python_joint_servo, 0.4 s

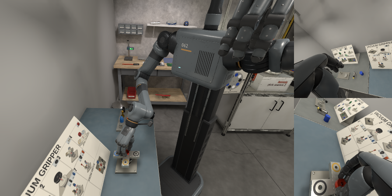R joints 11 34 -55 105 -1 -58 55, 480 -74 93, -1 1 -100, 98 22 0, 18, tips 16 29 124, 25 63 124, 6 64 125, -14 42 56. L joints 62 101 -17 111 -80 93 -146, 434 256 660, 0 0 -100, -100 0 0, 96, tips 17 13 122, 29 -106 123, 6 -107 125, -18 -107 121. Torso joints 891. Base. Camera 743 333 700, -59 -62 -51, -74 67 4
right.servo_j([0.190, 0.594, -0.966, 1.829, -0.024, -1.004, 0.963])
right.gripper.move(0.018)
right.move_thumb(0.016, 0.029, 0.124)
right.move_index(0.025, 0.063, 0.124)
right.move_middle(0.006, 0.064, 0.125)
right.move_ring(-0.014, 0.042, 0.056)
left.servo_j([1.077, 1.769, -0.288, 1.931, -1.395, 1.625, -2.544])
left.gripper.move(0.096)
left.move_thumb(0.017, 0.013, 0.122)
left.move_index(0.029, -0.106, 0.123)
left.move_middle(0.006, -0.107, 0.125)
left.move_ring(-0.018, -0.107, 0.121)
torso.move(0.891)
base.move(0.000, 0.000, 0.000)

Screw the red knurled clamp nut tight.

right.servo_j([0.177, 0.213, -0.892, 1.587, -0.370, -1.556, 1.630])
right.gripper.move(0.003)
right.move_thumb(0.017, 0.035, 0.123)
right.move_index(0.025, 0.061, 0.124)
right.move_middle(0.006, 0.061, 0.124)
right.move_ring(-0.013, 0.042, 0.057)
left.servo_j([1.090, 1.752, -0.296, 1.928, -1.407, 1.635, -2.540])
